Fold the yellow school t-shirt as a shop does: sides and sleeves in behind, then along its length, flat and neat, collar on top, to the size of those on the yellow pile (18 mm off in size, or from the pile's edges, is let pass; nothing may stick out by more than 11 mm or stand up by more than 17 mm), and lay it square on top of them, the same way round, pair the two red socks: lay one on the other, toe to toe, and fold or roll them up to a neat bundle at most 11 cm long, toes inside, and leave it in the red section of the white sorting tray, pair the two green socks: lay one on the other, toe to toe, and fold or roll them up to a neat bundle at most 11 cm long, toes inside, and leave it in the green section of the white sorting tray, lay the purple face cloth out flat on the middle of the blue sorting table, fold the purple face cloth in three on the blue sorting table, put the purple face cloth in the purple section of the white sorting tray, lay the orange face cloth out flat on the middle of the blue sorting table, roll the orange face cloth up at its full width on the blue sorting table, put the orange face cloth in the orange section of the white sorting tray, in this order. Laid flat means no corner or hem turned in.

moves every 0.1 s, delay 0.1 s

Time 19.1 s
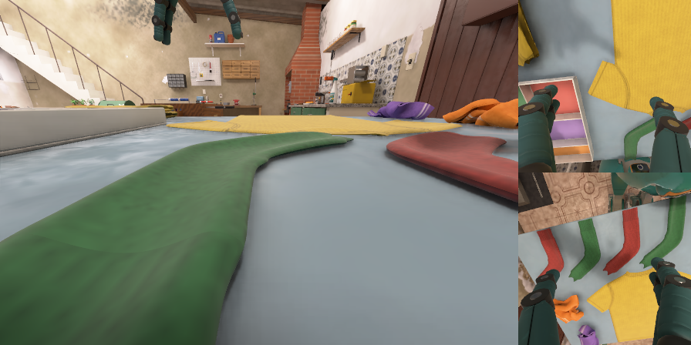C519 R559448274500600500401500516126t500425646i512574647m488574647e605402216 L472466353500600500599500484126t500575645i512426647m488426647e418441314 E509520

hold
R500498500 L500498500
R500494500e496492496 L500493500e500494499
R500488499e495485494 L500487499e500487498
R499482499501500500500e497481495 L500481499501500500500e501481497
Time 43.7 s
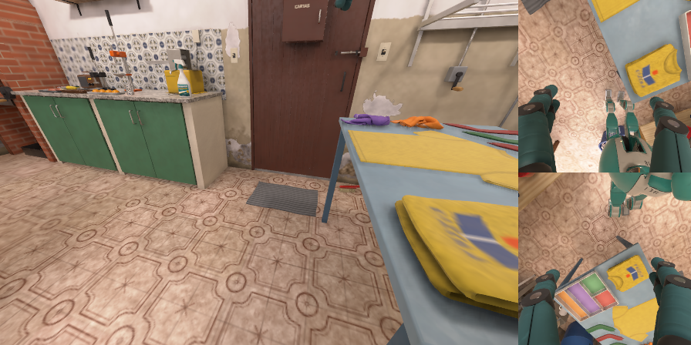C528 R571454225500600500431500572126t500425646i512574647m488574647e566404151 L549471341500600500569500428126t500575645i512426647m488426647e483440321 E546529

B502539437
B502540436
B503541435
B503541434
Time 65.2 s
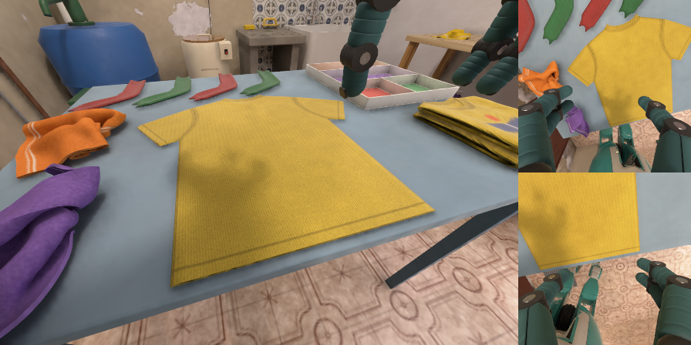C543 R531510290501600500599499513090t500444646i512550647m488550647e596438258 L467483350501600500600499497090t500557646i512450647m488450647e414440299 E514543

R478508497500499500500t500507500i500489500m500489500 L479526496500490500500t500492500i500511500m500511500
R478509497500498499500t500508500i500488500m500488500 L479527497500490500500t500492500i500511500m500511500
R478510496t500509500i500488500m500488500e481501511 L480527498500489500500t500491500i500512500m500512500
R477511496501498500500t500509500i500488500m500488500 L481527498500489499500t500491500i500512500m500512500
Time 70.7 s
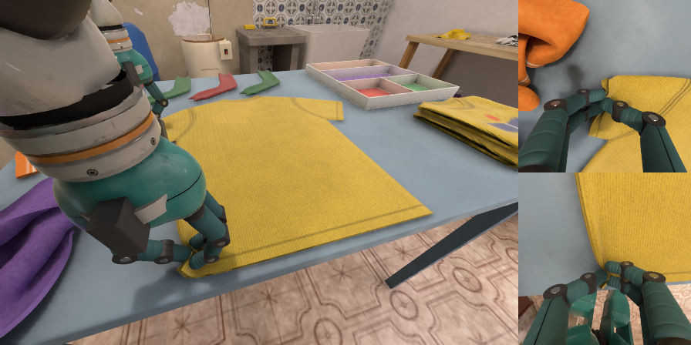C543 R480552273504600501596495526000t500496638i512508642m488508642e546463275 L438552348502600502568498573000t500503637i512494641m488492642e392468292 E514543

R502503500t500506499i500493499m500493499 L501503502
R503503501t500505499 L502503502t500497500i500505499m500507498
R503503501t500507498i500492498m500492498 L502503502m500507498
R503503501t500508497i500492497m500492497 L502503502
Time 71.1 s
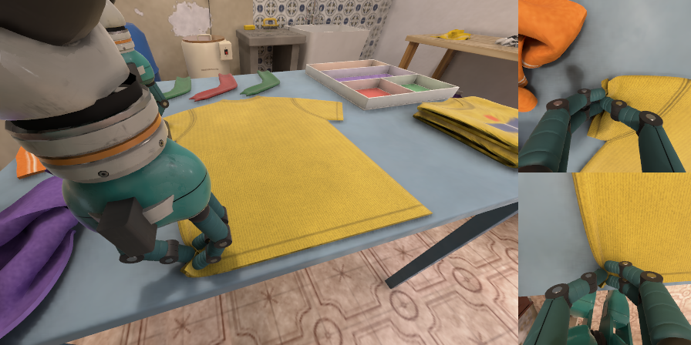C543 R480552273504600501596496526000t500495641i512507644m488507644e546463275 L438552348502600502568497573000t500503639i512493644m488492644e393469292 E514543

R504503501t500512495i500490496m500490496 L502503502t500494498i500508497m500510497
R504503501t500516492i500487494m500487494 L502503502t500488494i500513494m500515494
R504503501t500518489i500484492m500484492 L502503502t500485492i500516493m500517492
R503502501t500520488i500482491m500482491 L503503502t500482489i500518491m500519490
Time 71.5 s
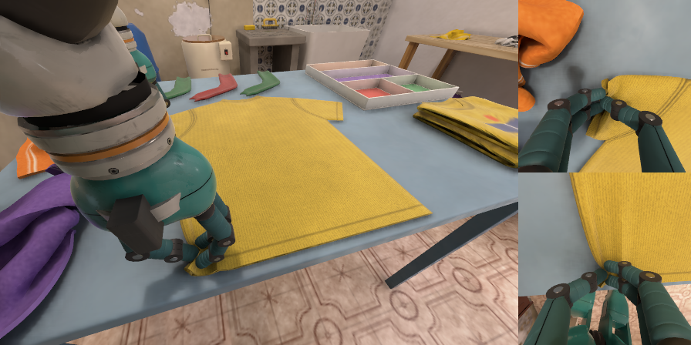C543 R481552274504600501596496526000t500495641i512507644m488507644e547463275 L439552349502600502568498573000t500502640i512494644m488492645e394469293 E514543

R503502501t500521487m500481491 L502503502m500520490
Ri500482491 Lt500482489i500519491
L501503501
Ri500481491 L501502501
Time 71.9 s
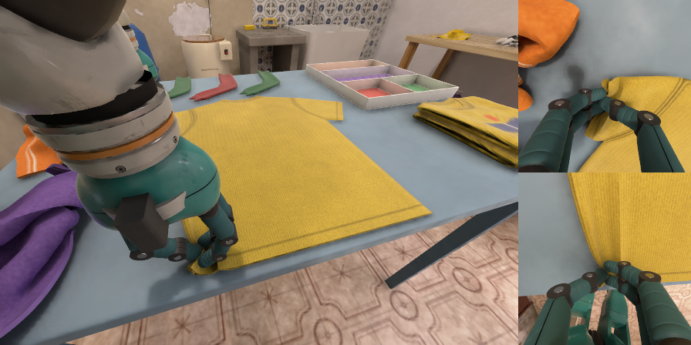C543 R482552274504600501596496526000t500495641i512506644m488506644e548463275 L439552350502600502568498573000t500500639i512494644m488494645e395469293 E514543

Lt500483489i500519490m500520489
Ri500481490
Rm500481490 Li500519490
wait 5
R501499501500500503500 L501496501499502503500
R502496501499500506500 L502489501498504506500
R503495501498500506500 L504485502499505506500t500484490i500519490
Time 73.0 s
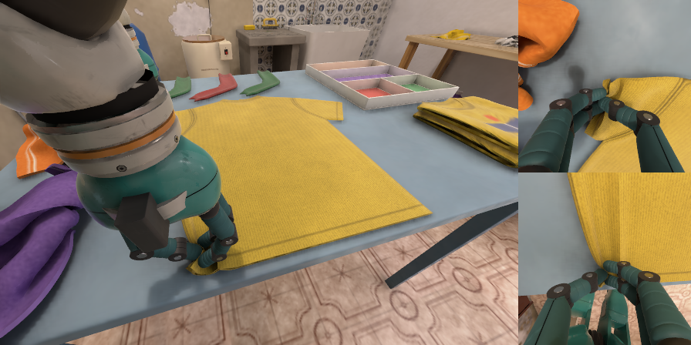C543 R482551274502600501597498526000t500495641i512506644m488506644e551463275 L440551350499600501570500572000t500499639i512496644m488499643e396468294 E514543

R502494500498500505500 L505484502500506505500t500483489m500515492
R502494500499500503500 L506484502501506504500i500518490
R503494500499500503500 L507485502501506504500t500483489
R504494500499500503500 L508485502500506505500i500519489m500516491
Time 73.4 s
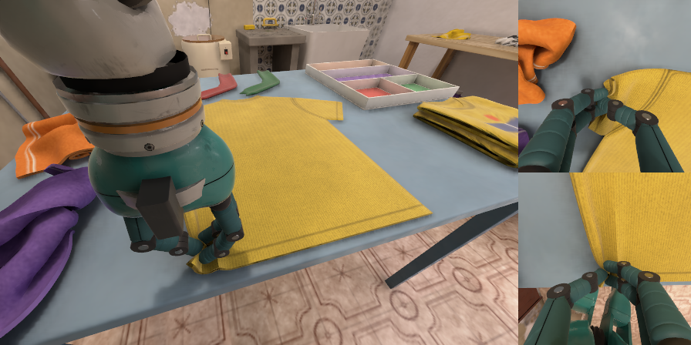C543 R483549274495600499596505526000t500495641i512506644m488506644e556462275 L442544351492600502575505566000t500499640i512497645m488499643e399465296 E514543

R505495501499500503500 L509485503500506505500t500482488
R504495501499500503500 L511486503500506504500t500488492i500514492m500511494
R504496501499500503500 L512487503500506504500i500509496m500511495
R500500500500500500500 L499501500500500500500t500488492i500510495m500512494
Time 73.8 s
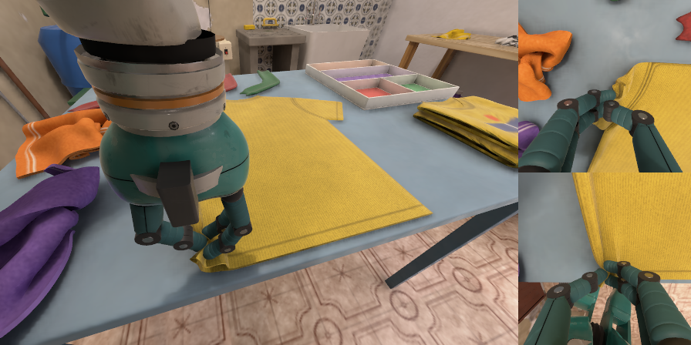C543 R485546274490600498596510526000t500495641i512506644m488506644e561462275 L446537352486599503581510558000t500491636i512507639m488505640e404462298 E514543

Lt500487493i500512494m500514493
Li500513494m500514493
Lt500487492m500515492
Lt500486491i500513493m500515492
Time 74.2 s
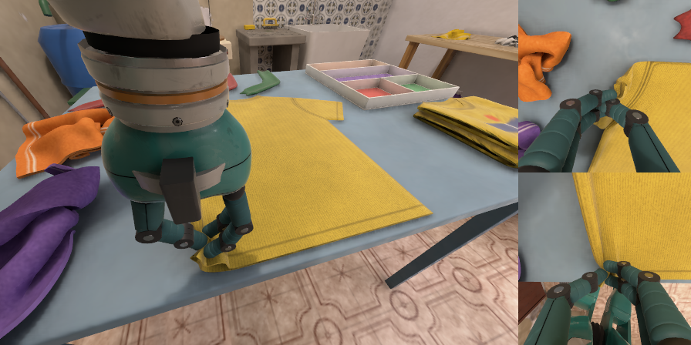C543 R485546274491600498596509526000t500495641i512506644m488506644e560462275 L445538352486599503580509559000t500490638i512509641m488506642e402462297 E514543

Lt500485490i500513492m500515491
Lm500515491
hold
hold
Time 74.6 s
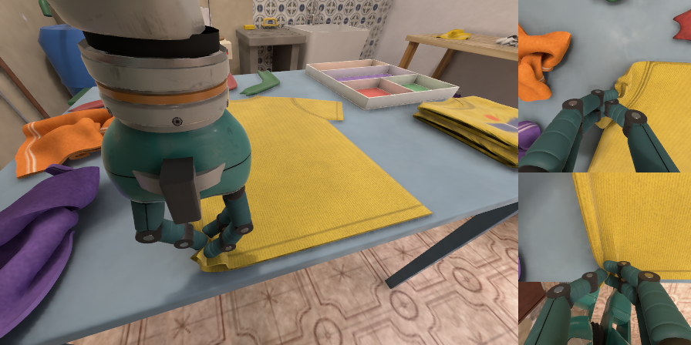C543 R485546274491600498596509526000t500495641i512506644m488506644e560462275 L445538352486599503580509559000t500489639i512510641m488508642e402462297 E514543

Lt500485489
hold
L500500500
L499500499500498498500t500490492i500508495m500510494
L496500499499495495500t500506501i500486504m500489503
L493500499498492492500t500537509i500461507m500463506
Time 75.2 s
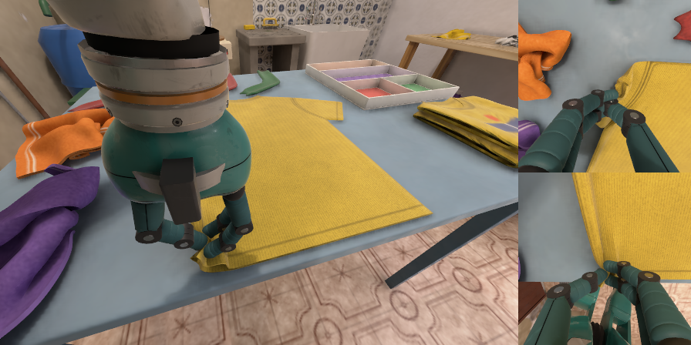C543 R485546274491600498596509526000t500495641i512506644m488506644e560462275 L444538351489599502578507562000t500489638i512508641m488506642e401463297 E514543

L493500499498491490500t500553508i500449506m500451505
L494500499499493492500t500549509i500453505m500454505
L498500499500496496500t500538504
Lt500515499
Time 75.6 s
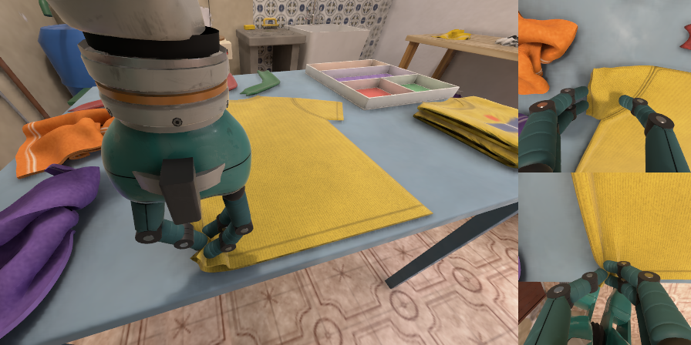C543 R485546274491600498596509526000t500495641i512506644m488506644e560462275 L442538351500600500572500569053t500534647i512464647m488464647e397463294 E514543

Lt500506498
Lt500502498
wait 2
L499504499t500492500i500508500m500507500
L499507498500501500500t500488500i500512500m500512500
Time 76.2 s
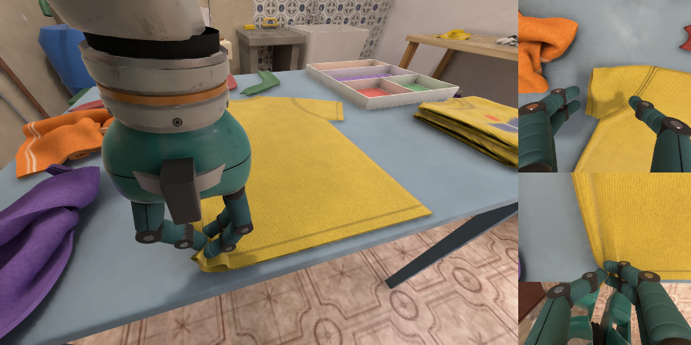C543 R485546274491600498596509526000t500495641i512506644m488506644e560462275 L442538351500600500572500570069t500544645i512457647m488458647e396463294 E514543

L498510496t500488500i500512500m500512500
L498512496500502499500
L498514495t500491499i500507499m500507499
L498514494501501499500t500497500i500503500m500503500
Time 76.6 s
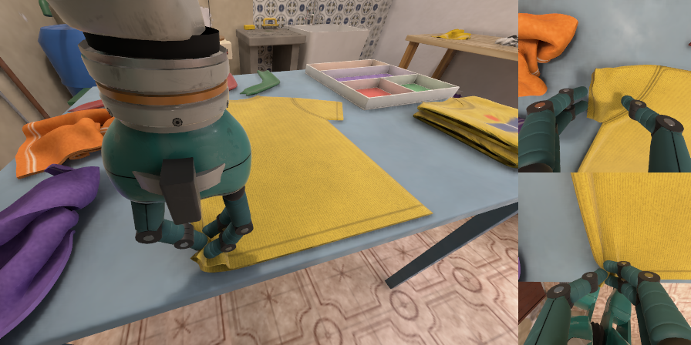C543 R485546274491600498596509526000t500495641i512506644m488506644e560462275 L441543349501600500573500568045t500531645i512469647m488470647e395465293 E514543

L498513494501501500500t500493499i500506499m500506499
L498511496t500482494i500515496m500515496
L499508498500501500500t500497500i500503500m500503500
L499506499500501499500t500505502i500497501m500497501
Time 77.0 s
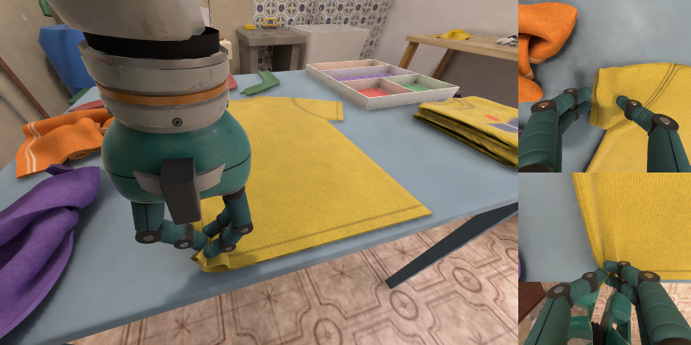C543 R485546274491600498596509526000t500495641i512506644m488506644e560462275 L441548347501600501574499567021t500518642i512480644m488480645e394467293 E514543

hold
hold
L500500500
hold
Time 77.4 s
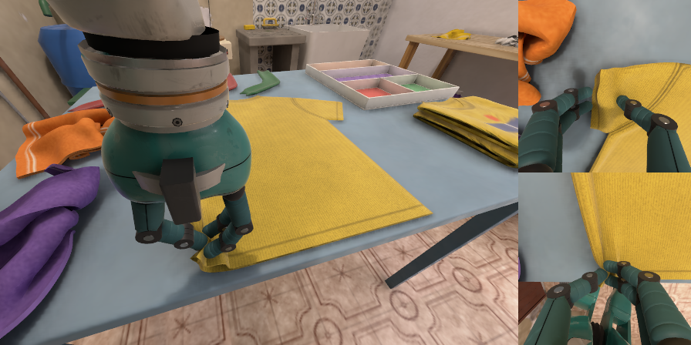C543 R485546274491600498596509526000t500495641i512506644m488506644e560462275 L440549347502600501574498567035t500527646i512474646m488474646e393468292 E514543

L500501500
L499505500
L499509500501500501500
L499509500
L500505500500500500500
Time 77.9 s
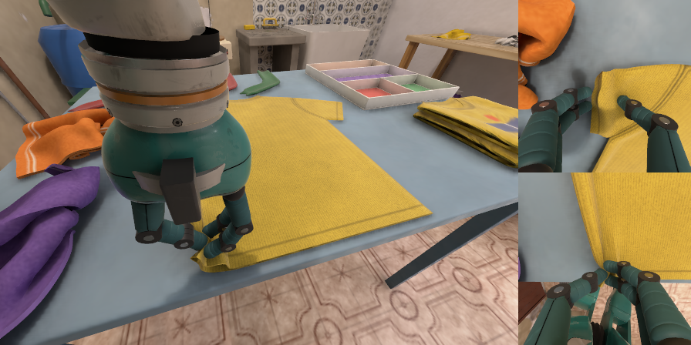C543 R485546274491600498596509526000t500495641i512506644m488506644e560462275 L440551347501600502574498567035t500526645i512474646m488474646e394469292 E514543

L500504499
Lt500501500
hold
Lt500502500
hold
Li500500501
Lm500499501
Lt500502501
Lt500499501i500502501m500502501
L501503500t500496499i500503499m500503499
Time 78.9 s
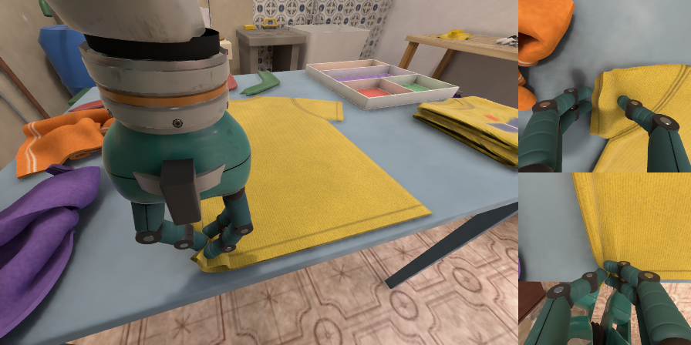C543 R485547274491600498596509526000t500495641i512506644m488506644e560462275 L440551347501600502574498567035t500527645i512475647m488475647e394469293 E514543

L502503501t500490497i500508498m500507498
L502503502t500486496i500511497m500511497
L502502502
L501501502t500492498i500507499m500507499
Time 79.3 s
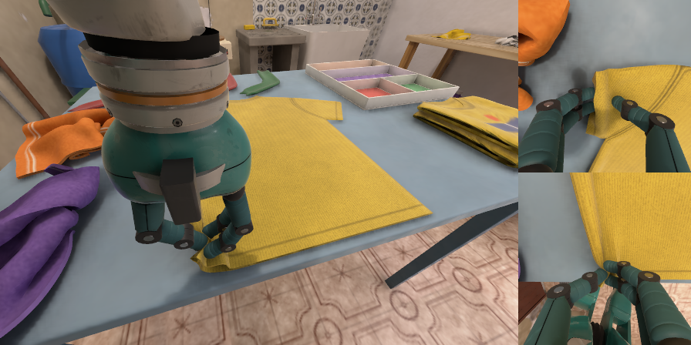C543 R485546274491600498596509526000t500495641i512506644m488506644e560462275 L441552348501600501574498567014t500515642i512484644m488484644e394469293 E514543

L501501502t500495499i500506499m500505499
L502502502t500495499m500505499
L503502502i500504500m500504500
L502503502t500496500i500504500m500504500
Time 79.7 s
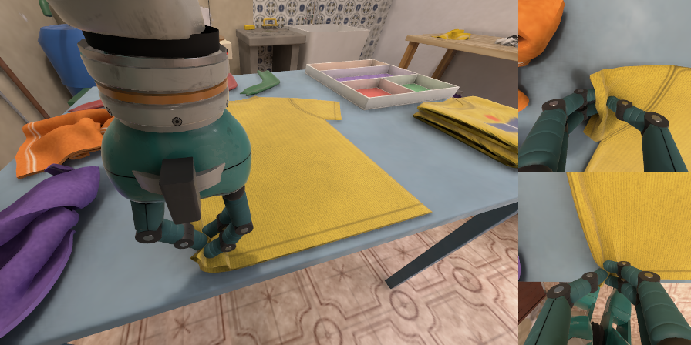C543 R485546274491600498596509526000t500495641i512506644m488506644e560462275 L442552349501600502574498567003t500509641i512489643m488489643e396470294 E514543

L502503502
L502503502t500497500i500504500m500504500
L502503502t500497499i500504499
L503503502t500497499i500505499m500505499
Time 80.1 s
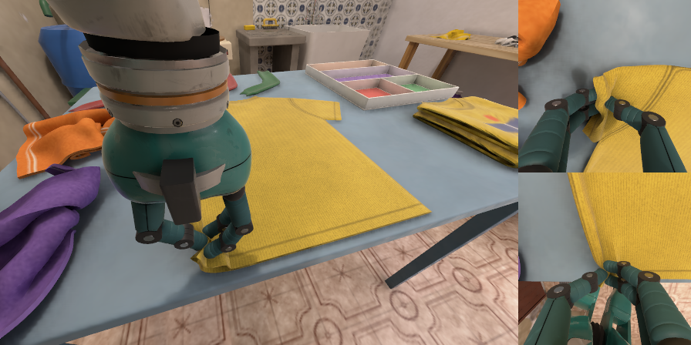C543 R485547274491600498596509526000t500495641i512506644m488506644e560462275 L443552350501600501574498567000t500507641i512491644m488491644e397470294 E514543

L503503502t500496499
L503503502
L503502503
Li500505499m500505499
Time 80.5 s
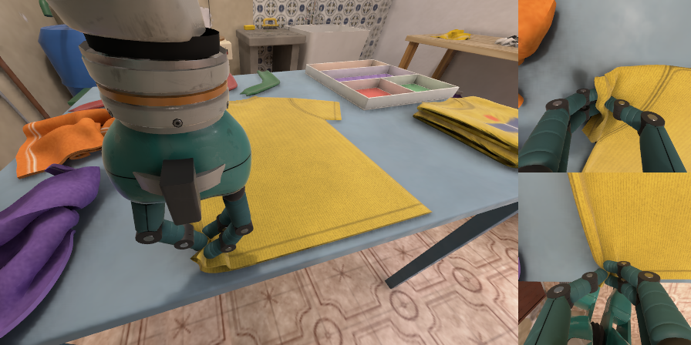C543 R485547274491600498596509526000t500495641i512506644m488506644e560462275 L443552350501600501574498567000t500507641i512491644m488491644e398470295 E514543

Lt500496499
hold
Li500506498m500505498
Lt500495498m500506498
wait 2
R501498501t500518490i500485492m500484492 L502496500500502502500t500493498i500507498m500507498
R502495502499500501500t500515492i500487494m500487494 L503490501499504504500t500493497i500508497
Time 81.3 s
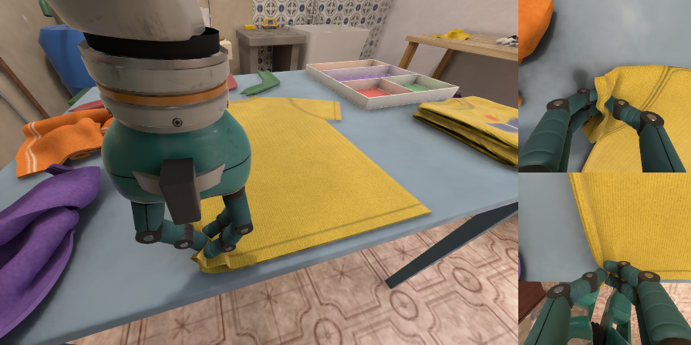C543 R485546274491600498596509526000t500495642i512506644m488506644e560462275 L444552350500600501575499566000t500507642i512492645m488492645e398470295 E514543

R503495502499500502500t500513494i500489495m500489495 L504485502500505504500t500492497m500508497
R504497501t500511494i500490495m500489495 L504486501501506504500i500508497
R503498500500500501500t500511495i500490496m500490496 L505486500501506504500
R501498500499500501500t500510495 L506487500500505503500t500491496i500509497
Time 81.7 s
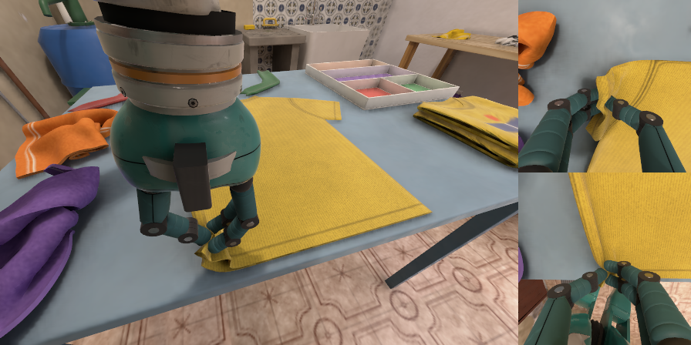C543 R486544275489599497596511526000t500495642i512507645m488507645e563461275 L446545351494600502580503560000t500507643i512492645m488492645e400467296 E514543

R502499501499500502500t500509496i500491496m500491496 L507487502500505503500
R503499501 L507488503501505503500m500509497
R503498501500500501500 L509488503501505503500
R502497501500500501500i500491496m500491496 L511488503501505503500
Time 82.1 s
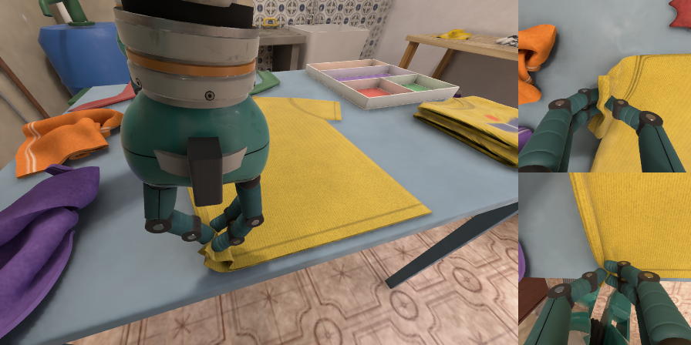C543 R487544275487599496596513526000t500495642i512507645m488507645e565461274 L449540352490599504584506554000t500507643i512492646m488492645e403464298 E514543

R503498501 L511489503501505503500i500509496
R503499501499500501500 L512489504501505503500t500490496
R503499500499500502500t500509496 L513490504500506503500
R503499500 L514490504501506503500m500509496
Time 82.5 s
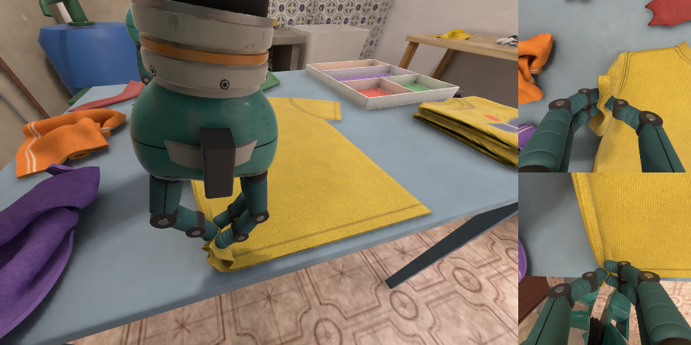C543 R488543275485599496595516526000t500495643i512507645m488507645e568461274 L454535353486599506588510547000t500507643i512492646m488492646e408462300 E514543

R503499500500500501500 L514491503501505503500i500510496
R503499501500500501500 L515492503501505503500t500490495
R504498502 L515494503500505503500m500510496
R504498502499500502500 L516494503500506503500
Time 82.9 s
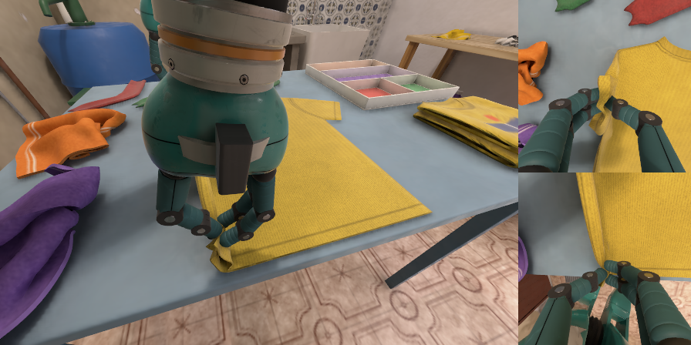C543 R490542276484599496595517526000t500495643i512507645m488507645e570461273 L460531355482598508591513540000t500507643i512492646m488492646e414461302 E514543

R505497501 L516495504501506503500
R506498501499500503500 L517496504501505503500
R507498502 L518497505501505502500
R508499502499500503500 L518499505501505502500
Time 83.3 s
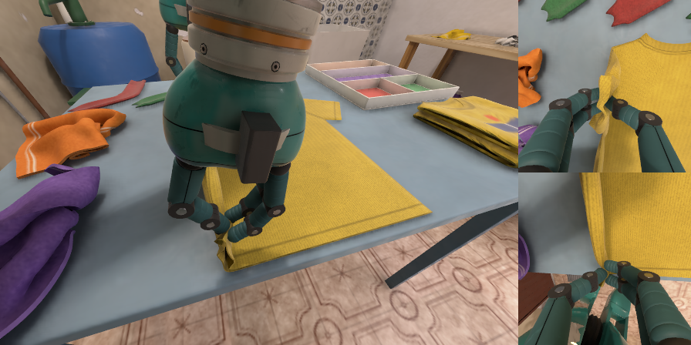C543 R492541276480598495595520525000t500495643i512507645m488507645e573461272 L466529356479597511593516533000t500507643i512492646m488492646e420461303 E514543

R507499502499500503500 L517500505501505502500
R507500501499500503500 L517500505501506503500
R507500502 L518500504501506503500
R507501502500500502500 L518501504500506502500
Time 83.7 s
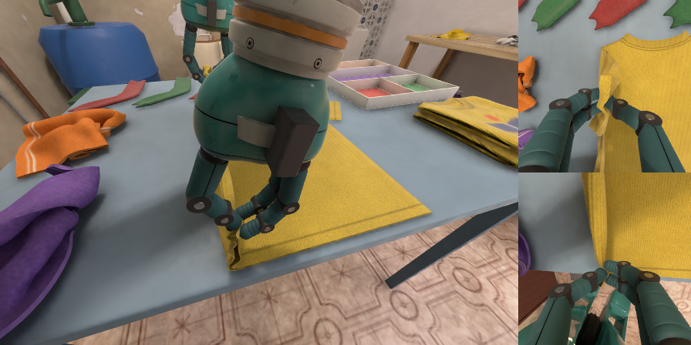C543 R495541277476597493594524525000t500495643i512507645m488507645e579462271 L474529358477596514595519526000t500507643i512493646m488492646e428461305 E514543

R506501502499500503500 L517502505500505502500
R506501501499500503500 L516503505501505502500
R507502501499500503500 L516504505501506502500
R507502500 L515506505501506502500
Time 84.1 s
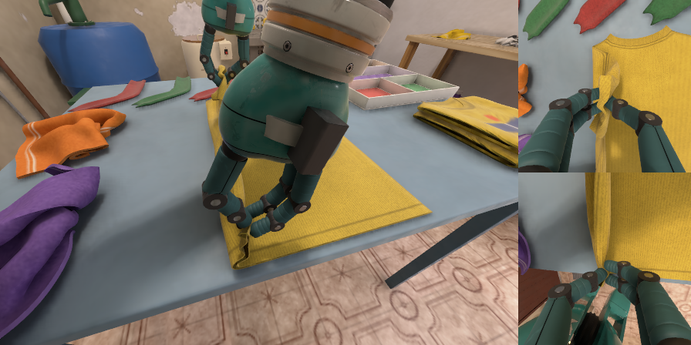C543 R498541278472596492592529525000t500495643i512507645m488507645e584463268 L482531361475595516596522517000t500507643i512493646m488492646e439462305 E514543

R506502501499500502500 L514508504500505502500
R505503501499500503500 L512508504500505502500
R503502501 L507505503
hold
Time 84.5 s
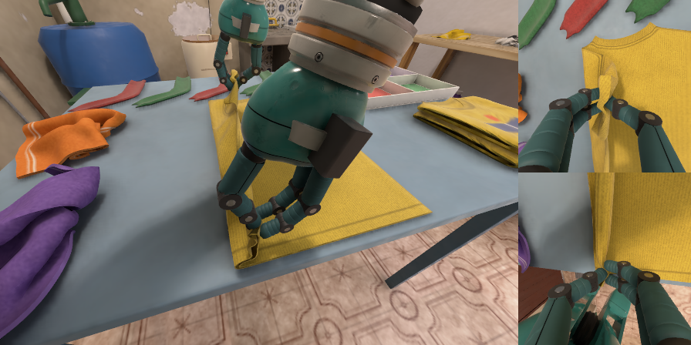C543 R500542278469595491591532525000t500495643i512507645m488507645e587465267 L487533362473595518596525511000t500507643i512493646m488492646e446464305 E514543

hold
R500500500
hold
hold
hold
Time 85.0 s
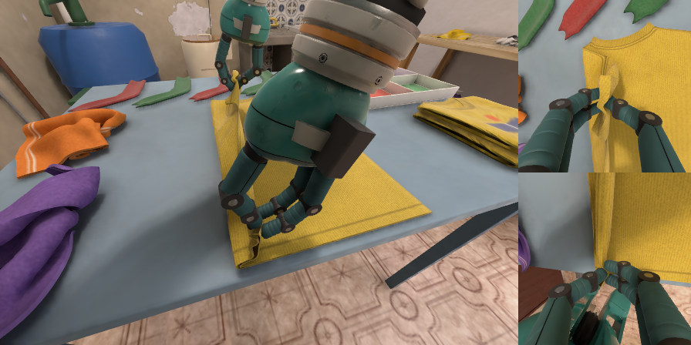C543 R500542278469595491591532525000t500495643i512507645m488507645e587465267 L487533362473595518596525511000t500507643i512493646m488492646e445464305 E514543

R502501500 L502502500500502500500
R504502501500500501500 L505503501501503500500
R505503501500500502500 L508505502502504501500
R506503501500500503500 L510506503502505501500
R507503501499500503500 L511507502502505500500
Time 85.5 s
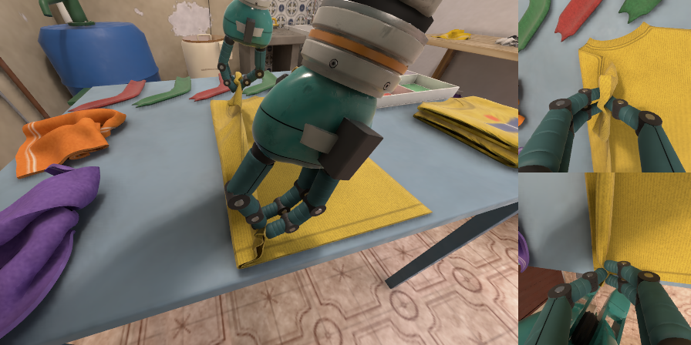C543 R501543278467594492591534525000t500495643i512507645m488507645e590466265 L489535363474594521596526507000t500507643i512493646m488492646e448466304 E514543

R507503502 L510508502502505500500
R506504502499499502500 L510508503502506501500
R506504502499499503500 L510508503502506501500
R506504502 L509509502502505500500
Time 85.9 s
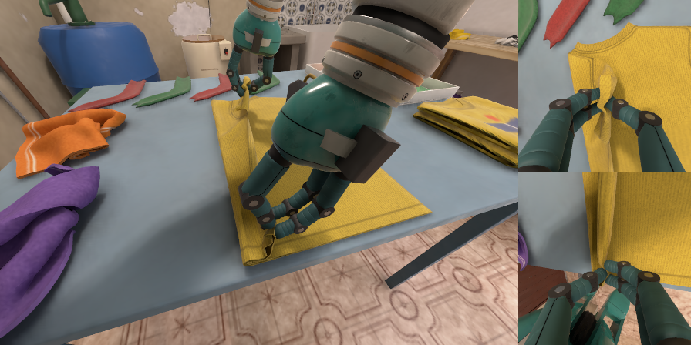C543 R504544279465593490590537525000t500495643i512507645m488507645e593467264 L493538364475593525597526500000t500507643i512493646m488493646e451467304 E514543

R506504501500500502500 L508509502502505500500
R505505500500500502500 L507509501501505500500
R504505500 L507510501501504500500
R504504501500500502500 L507511501501503500500
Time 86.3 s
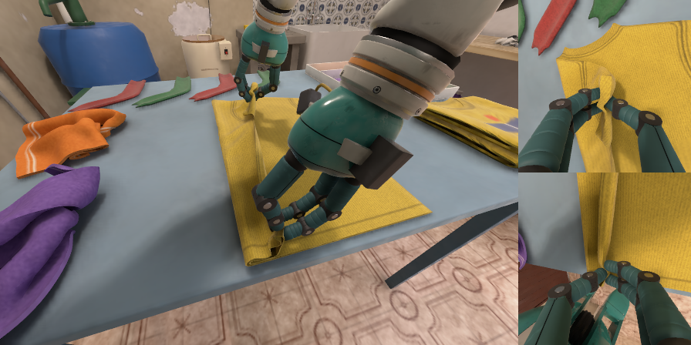C543 R507546279461592490588540525000t500495643i512507645m488507645e596470261 L497542365477593530596526493000t500507643i512493646m488493646e454470303 E514543

R504504501 L507511500501504501500
R504505500499500502500 L505509501502504501500
R503505500 L504508502
R502503500 L503507501501502500500
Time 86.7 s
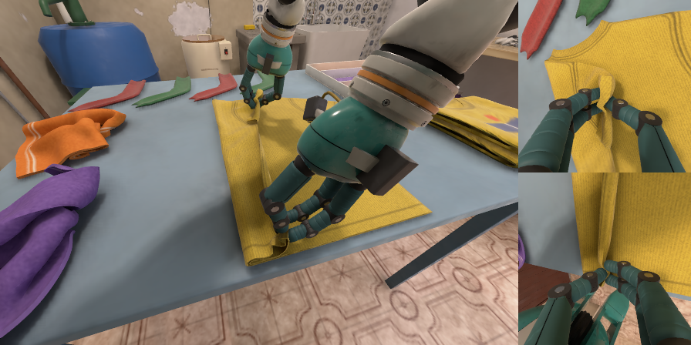C543 R508548280459590489587543524000t500495643i512507645m488507645e598472260 L499546365477592533595528489000t500507643i512493646m488493646e456473302 E514543

R502502500 L502504501
L501502501
L501501500
hold
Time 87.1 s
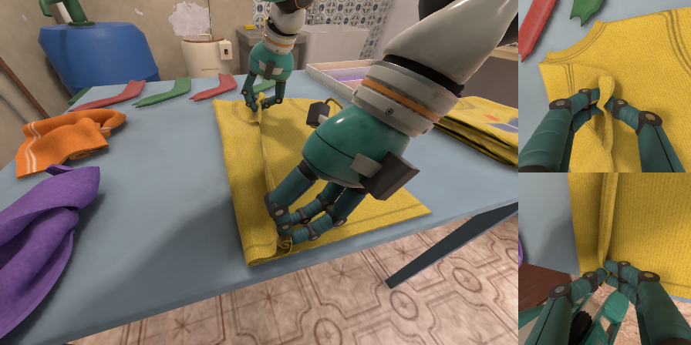C543 R509549280459590489587543524000t500495643i512507645m488507645e598472259 L500548366478592533595528487000t500507643i512493646m488493646e457473302 E514543

hold
R499498500 L499497500499499500500
R499497501 L498493499499498499500
R498495501500500499500 L496489499499497499500
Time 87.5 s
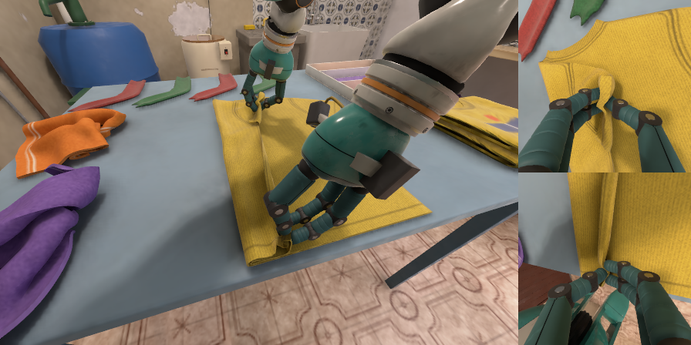C543 R509549280459590489587543524000t500495643i512507645m488507645e598472260 L500547365478592532596527488000t500507643i512493646m488493646e456473302 E514543

R497493500500501498500 L493487498498495500500
R496493500501501498500 L492486498498495500500
R496494500501500498500 L491486498498495499500
R496495500 L490488498498495499500
